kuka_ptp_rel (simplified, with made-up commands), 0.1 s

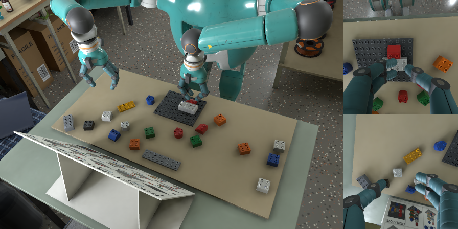R joints 109 74 -63 102 101 -100 -51, 508 -234 159, 0 0 -100, -27 96 0, 54, tips 0 -36 146, 12 35 146, -12 35 146. L joints 133 55 -96 119 108 -69 -14, 399 51 83, -5 -5 -100, 17 98 -6, 13, tips 0 16 146, 12 -15 146, -12 -14 147. Torso joints 382. Base. Camera 1056 305 784, -59 -31 -75, -38 92 -8

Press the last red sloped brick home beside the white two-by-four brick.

R: PTP_REL {A1 -0.02, A2 0.05, A3 0.01, A4 0.03, A5 0.01, A6 0.02, A7 -0.03}
R: GRIP(54.2)
L: PTP_REL {A1 -0.36, A2 0.80, A3 -0.13, A4 -0.75, A5 0.48, A6 0.20, A7 2.26}
L: GRIP(20.3)
L: SET_thumb({thumb_x 0.0, thumb_y 1.5, thumb_z 0.0})
L: SET_index({index_x 0.0, index_y -1.0, index_z 0.0})
L: SET_middle({middle_x 0.0, middle_y -1.0, middle_z 0.0})
